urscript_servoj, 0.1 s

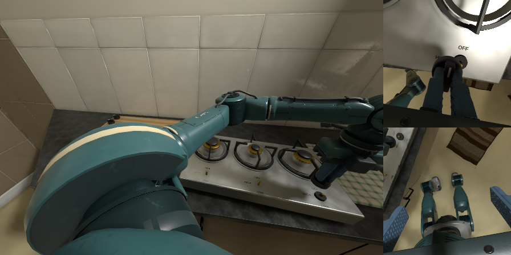R joints 140 20 -97 70 -47 115 -124, 402 -107 479, 0 0 -100, 0 -100 0, 110. L joints 89 21 -79 79 87 -100 104, 519 80 164, 0 0 -100, 71 -70 0, 11. Torso joints 404. Base. Head 60 34. Camera 73 77 490, 41 72 -56, 87 -50 0
servoj([2.4514, 0.3569, -1.6987, 1.2133, -0.8283, 2.0118, -2.1659]) # right
rq_move(0) # right
servoj([1.5570, 0.3623, -1.3784, 1.3865, 1.5192, -1.7518, 1.8112]) # left
rq_move(230) # left
set_torso([0.404])
set_base([0.000, 0.000, 0.0000])
set_head([1.0508, 0.5992])

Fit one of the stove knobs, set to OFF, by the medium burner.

servoj([1.5383, 0.3002, -1.3914, 1.3114, 1.4937, -1.7252, 1.8136]) # left
rq_move(254) # left
set_base([0.000, 0.000, -0.0001])
